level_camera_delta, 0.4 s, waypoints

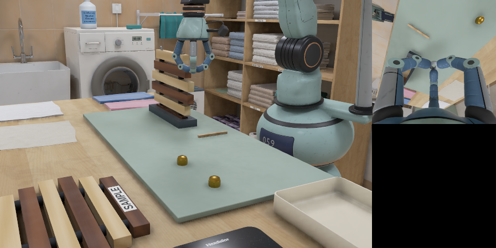R 21 153 1047, 0 100 -1, -88 0 -48, 15, tips 0 -15 132, 13 7 132, -14 8 132. Base. Camera 363, 0 28 96, 100 -1 0

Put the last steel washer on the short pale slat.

R457435633501500500485t500501499i496498497m503499498
